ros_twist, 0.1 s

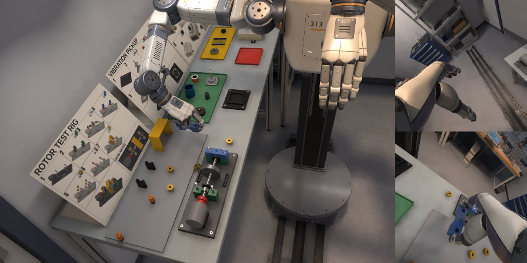R 345 -445 118, 1 0 -100, 3 100 0, 72, tips 16 5 125, 23 93 127, 6 92 125, -10 41 57, -22 41 52. L 507 -7 487, 0 0 -100, -100 0 0, 96, tips 15 12 123, 21 -106 124, 4 -106 125, -13 -107 122, -28 -104 102. Base. Camera 1068 -37 948, -61 -32 -73, -30 94 -16

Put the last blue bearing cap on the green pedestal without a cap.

right_twist: {linear: {x: 0.201, y: 0.110, z: 0.003}, angular: {x: 0.00, y: 0.00, z: 0.00}}
right_gripper: {position: 0.057}
right_thumb: {thumb_x: 0.000, thumb_y: 0.000, thumb_z: 0.000}
right_index: {index_x: 0.000, index_y: 0.000, index_z: 0.000}
right_middle: {middle_x: 0.000, middle_y: 0.000, middle_z: 0.000}
right_ring: {ring_x: 0.000, ring_y: 0.000, ring_z: 0.000}
right_little: {little_x: 0.000, little_y: 0.000, little_z: 0.000}
left_twist: {linear: {x: 0.000, y: 0.000, z: 0.000}, angular: {x: 0.00, y: 0.00, z: 0.00}}
left_gripper: {position: 0.096}
left_thumb: {thumb_x: 0.000, thumb_y: 0.000, thumb_z: 0.000}
left_index: {index_x: 0.000, index_y: 0.000, index_z: 0.000}
left_middle: {middle_x: 0.000, middle_y: 0.000, middle_z: 0.000}
left_ring: {ring_x: 0.000, ring_y: 0.000, ring_z: 0.000}
left_little: {little_x: 0.000, little_y: 0.000, little_z: 0.000}
cmd_vel: {linear: {x: 0.000, y: 0.000}, angular: {z: 0.00}}
